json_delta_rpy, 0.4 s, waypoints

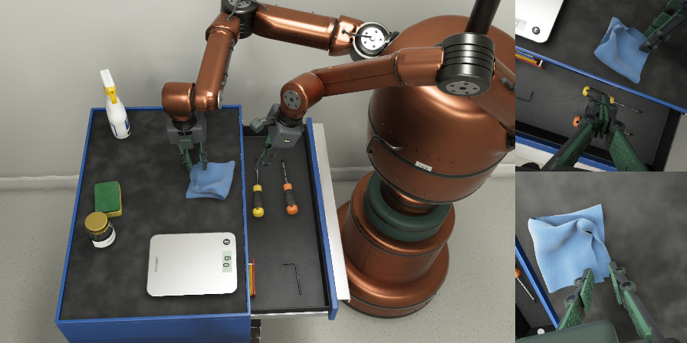R 594 -431 126, -7 7 -100, 68 -72 -9, 29. L 512 -258 204, 24 -20 -95, -63 -77 0, 0. Camera 1183 295 1369, -45 -38 -81, -67 74 2

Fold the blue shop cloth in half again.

{"right": {"position": {"x": 1.0, "y": -0.5, "z": -4.3}, "rotation": {"roll": 0.0, "pitch": -0.1, "yaw": 0.0}, "grip": 0.17}, "left": {"position": {"x": 0.5, "y": -0.6, "z": -0.2}, "rotation": {"roll": -0.2, "pitch": -0.1, "yaw": 0.0}}}
